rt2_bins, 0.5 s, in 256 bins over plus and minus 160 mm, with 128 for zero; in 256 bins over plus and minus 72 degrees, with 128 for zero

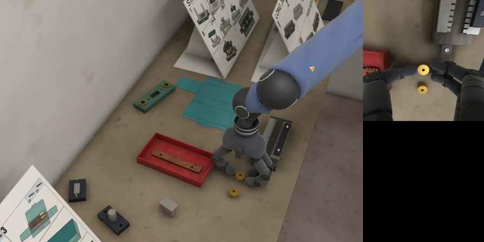R 527 -14 11, 0 0 -100, -94 -34 0, 31, tips 0 -27 158, 15 26 160, -15 27 160. Base. Camera 86 670 987, 50 -52 -69, -73 -69 -1

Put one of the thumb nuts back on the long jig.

0 128 129 123 128 128 128 223 128 127 129 128 128 129 128 128 129 128 128 128
